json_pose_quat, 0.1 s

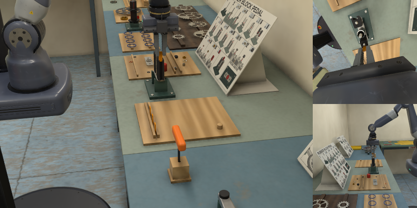R 482 -25 1010, 0 0 -100, 100 0 0, 11. Base. Camera 295 -1205 1456, 13 87 -47, 99 -15 -2
{"arm": {"position": [0.482, -0.025, 1.010], "rotation": [0.001, -0.707, -0.707, -0.002], "gripper": 0.011}, "base": [0.000, 0.000, 0.000]}

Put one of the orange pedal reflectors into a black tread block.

{"arm": {"position": [0.482, -0.026, 1.008], "gripper": 0.009}}
